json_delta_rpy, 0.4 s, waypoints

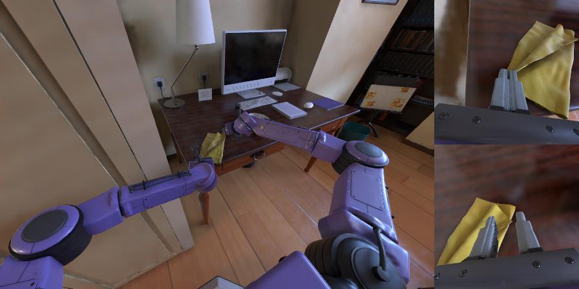R 654 -366 76, 77 -8 -64, -10 -99 0, 30. L 579 -177 21, 85 -23 -48, -26 -97 0, 2. Camera 125 -38 504, 68 -34 -65, -45 -89 0

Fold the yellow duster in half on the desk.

{"right": {"position": {"x": 2.4, "y": -1.7, "z": -8.4}, "rotation": {"roll": 10.2, "pitch": 0.9, "yaw": -6.9}, "grip": 0.36}, "left": {"position": {"x": 0.3, "y": 0.0, "z": -1.3}, "rotation": {"roll": 0.1, "pitch": 0.2, "yaw": 0.0}, "grip": 0.00}}
